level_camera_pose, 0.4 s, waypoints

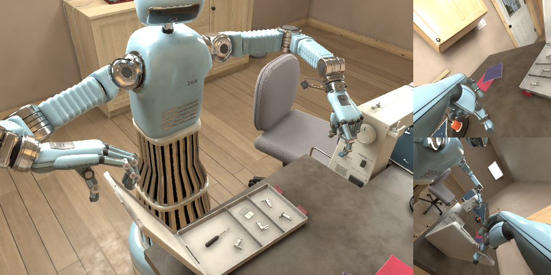R -194 506 505, 22 96 -17, 86 -11 49, 52, tips 16 55 128, 25 123 127, 6 123 127, -11 124 122, -28 127 106. L 424 689 889, 0 100 0, -22 0 98, 43, tips 16 -43 128, 16 -135 128, 7 -69 81, -9 -63 72, -21 -60 63. Camera 891, 0 60 80, 100 0 0
R451627376522596483586489549052t500500500i500500500m500500500r500500500l500500500 L606672472500600500478500598043t500500500i500500500m500500500r500500500l500500500

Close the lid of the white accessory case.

R457637377522596483586489549052t500499499l500501500 Li500499500r500500499l501500500
